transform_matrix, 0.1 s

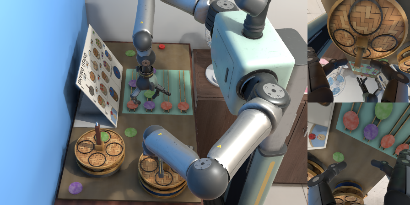R 362 -218 129, -1 3 -100, -94 -35 0, 56, tips 0 -38 135, 23 99 132, 0 36 137, -23 102 129. L 341 101 149, -27 -44 -85, 95 -27 -16, 50, tips 0 35 131, 23 -102 129, 0 -33 132, -23 -102 129. Camera 559 983 1332, -13 -69 -71, -99 16 2
right matrix: 0.346 -0.938 -0.010 0.362 -0.938 -0.347 0.027 -0.218 -0.029 0.000 -1.000 0.129; gripper: 0.056; thumb: 0.000 -0.038 0.135; index: 0.023 0.099 0.132; middle: 0.000 0.036 0.137; ring: -0.023 0.102 0.129
left matrix: 0.159 0.950 -0.270 0.341 0.855 -0.269 -0.443 0.101 -0.493 -0.161 -0.855 0.149; gripper: 0.050; thumb: 0.000 0.035 0.131; index: 0.023 -0.102 0.129; middle: 0.000 -0.033 0.132; ring: -0.023 -0.102 0.129

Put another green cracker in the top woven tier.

right matrix: 0.371 -0.929 -0.009 0.355 -0.928 -0.371 0.019 -0.274 -0.021 0.002 -1.000 0.108; index: 0.023 0.102 0.129; ring: -0.023 0.102 0.130
left matrix: 0.159 0.950 -0.270 0.340 0.855 -0.269 -0.443 0.101 -0.493 -0.161 -0.855 0.149; thumb: 0.000 0.035 0.130; index: 0.023 -0.102 0.130
